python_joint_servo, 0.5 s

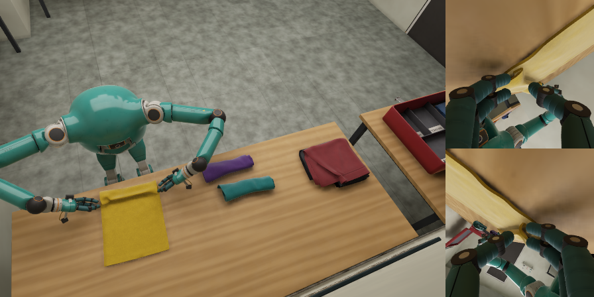R joints 91 101 -61 123 145 -43 163, 446 -148 841, 5 82 -58, -77 -34 -54, 16, tips 0 -16 145, 12 17 146, -12 16 146. L joints 71 90 -34 113 138 -59 164, 463 159 841, -5 -82 -58, 72 -43 55, 23, tips 0 20 146, 12 -20 147, -12 -20 147. Torso joints 283. Base. Camera 1097 113 2130, -48 27 -83, 37 92 8
right.servo_j([1.583, 1.755, -1.064, 2.153, 2.522, -0.745, 2.845])
right.gripper.move(0.016)
right.move_thumb(0.000, -0.016, 0.145)
right.move_index(0.012, 0.017, 0.146)
right.move_middle(-0.012, 0.016, 0.146)
left.servo_j([1.247, 1.572, -0.599, 1.977, 2.405, -1.027, 2.868])
left.gripper.move(0.023)
left.move_thumb(0.000, 0.020, 0.146)
left.move_index(0.012, -0.020, 0.147)
left.move_middle(-0.012, -0.020, 0.147)
torso.move(0.283)
base.move(0.000, 0.000, 0.000)

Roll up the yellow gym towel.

right.servo_j([1.588, 1.737, -1.068, 2.161, 2.498, -0.732, 2.877])
right.gripper.move(0.022)
right.move_thumb(0.000, -0.020, 0.146)
right.move_index(0.012, 0.019, 0.146)
right.move_middle(-0.012, 0.019, 0.147)
left.servo_j([1.285, 1.573, -0.649, 1.989, 2.406, -1.002, 2.877])
left.move_index(0.012, -0.019, 0.147)
left.move_middle(-0.012, -0.019, 0.147)
torso.move(0.284)
